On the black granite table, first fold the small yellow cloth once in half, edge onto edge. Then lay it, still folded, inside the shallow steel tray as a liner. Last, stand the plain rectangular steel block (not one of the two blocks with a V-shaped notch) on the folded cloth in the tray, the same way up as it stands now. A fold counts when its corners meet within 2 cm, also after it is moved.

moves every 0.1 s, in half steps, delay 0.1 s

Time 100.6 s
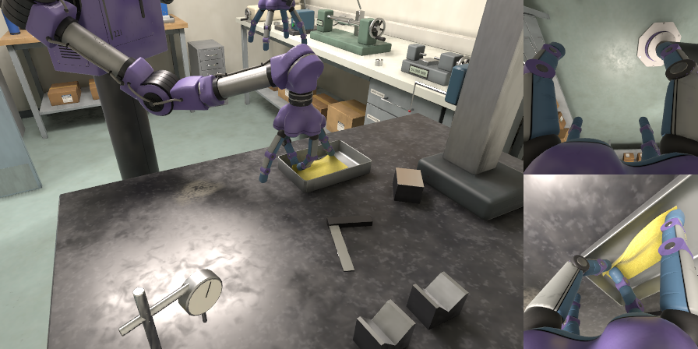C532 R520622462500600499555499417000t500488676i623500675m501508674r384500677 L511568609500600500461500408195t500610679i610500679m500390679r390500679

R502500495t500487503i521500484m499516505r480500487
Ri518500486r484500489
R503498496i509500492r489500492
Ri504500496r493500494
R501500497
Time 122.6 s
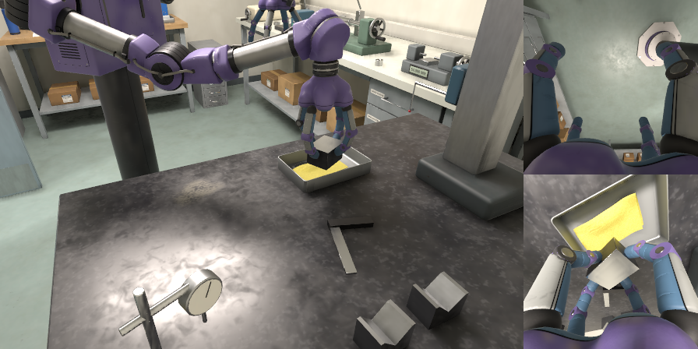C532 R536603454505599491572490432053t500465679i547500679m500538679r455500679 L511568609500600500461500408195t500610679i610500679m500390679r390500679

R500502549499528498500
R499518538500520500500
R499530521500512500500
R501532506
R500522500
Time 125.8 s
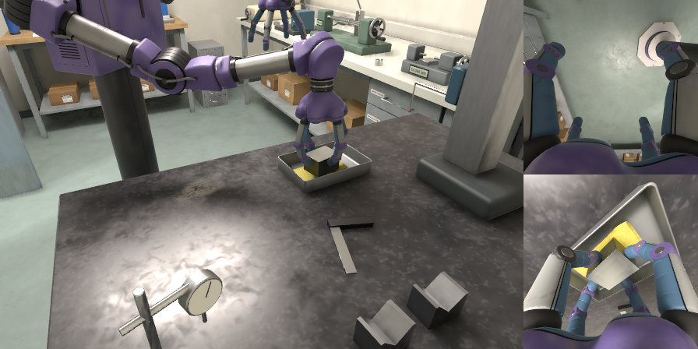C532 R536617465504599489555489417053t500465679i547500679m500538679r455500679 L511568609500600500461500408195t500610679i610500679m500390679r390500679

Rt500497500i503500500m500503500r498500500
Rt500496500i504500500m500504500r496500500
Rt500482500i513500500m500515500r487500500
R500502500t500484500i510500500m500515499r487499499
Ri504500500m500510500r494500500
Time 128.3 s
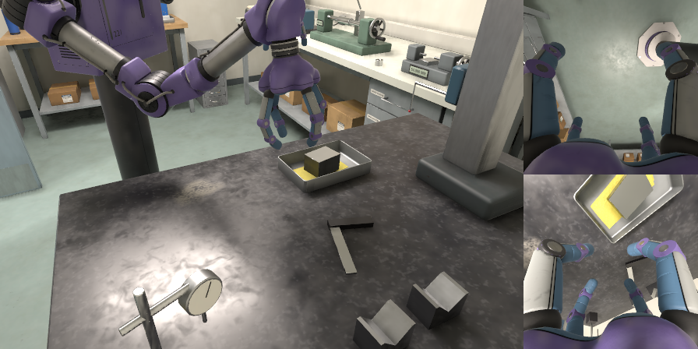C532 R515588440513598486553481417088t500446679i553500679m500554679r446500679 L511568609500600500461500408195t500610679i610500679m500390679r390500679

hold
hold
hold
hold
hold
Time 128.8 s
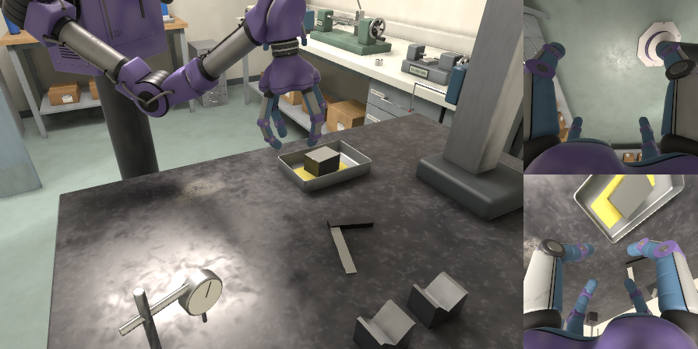C532 R515588440513598486553481417088t500446679i553500679m500554679r446500679 L511568609500600500461500408195t500610679i610500679m500390679r390500679

hold
hold
hold
hold
hold
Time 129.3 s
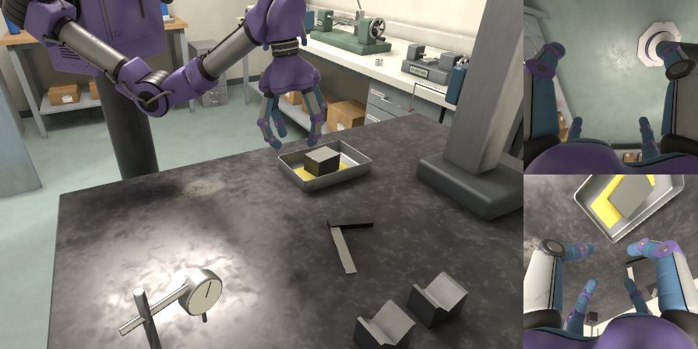C532 R515588440513598486553481417088t500446679i553500679m500554679r446500679 L511568609500600500461500408195t500610679i610500679m500390679r390500679

done
